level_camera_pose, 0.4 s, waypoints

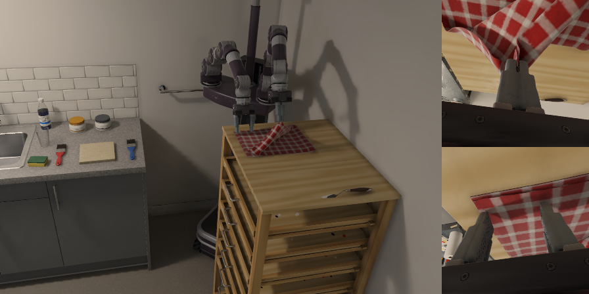R 158 932 1683, 8 92 -37, 98 0 22, 61. L 303 814 1584, 7 90 -44, 98 1 18, 3. Camera 1334, 3 52 85, 100 -5 0
R540733671508592463598500522061 L576703646507590456598501518003

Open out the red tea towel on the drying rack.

R539734671 L576703646507590456598501518005
